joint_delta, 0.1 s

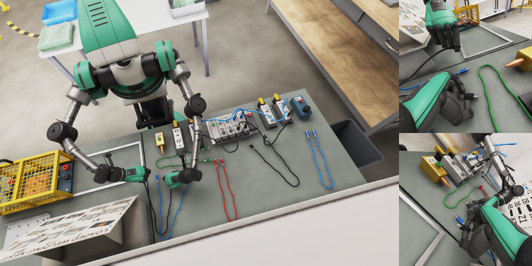R joints 89 36 -77 80 107 -68 -62, 572 -65 65, 13 1 -99, -13 99 -1, 1, tips 18 35 106, 19 57 107, 7 45 63, -10 43 56, -22 42 51. L joints 82 16 -66 39 106 -88 -60, 581 75 0, -35 -3 -93, -8 100 0, 11, tips 18 -28 107, 18 -65 107, 7 -44 72, -10 -41 63, -22 -40 56. Torso joints 195. Base. Camera 888 234 992, -46 3 -89, 25 96 -9

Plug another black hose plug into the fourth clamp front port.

R500500500501500500500499t502515492i503486492m500500500r500500500l500500500 L499497500495499501496501t500500500i500500500m500500502r500500501l501501503 B500500500
